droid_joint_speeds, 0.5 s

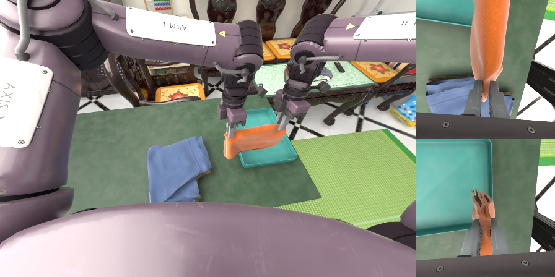R joints 130 37 -135 101 -76 35 38, 454 -257 1000, -20 -4 -98, -95 -22 21, 13. L joints 115 1 -108 87 -72 37 100, 413 -70 1003, -21 -4 -98, -95 -23 21, 10. Torso joints 718. Base. Head 2 58. Camera 126 -2 1415, 53 2 -85, 4 -100 0

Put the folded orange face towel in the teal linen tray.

[0.00, 0.00, 0.00, 0.00, 0.00, 0.00, 0.01, 0.92, 0.00, 0.01, 0.00, 0.01, 0.00, 0.00, 0.00, 0.94, 0.000, 0.049, -0.151, -0.056, 0.00, 0.00]
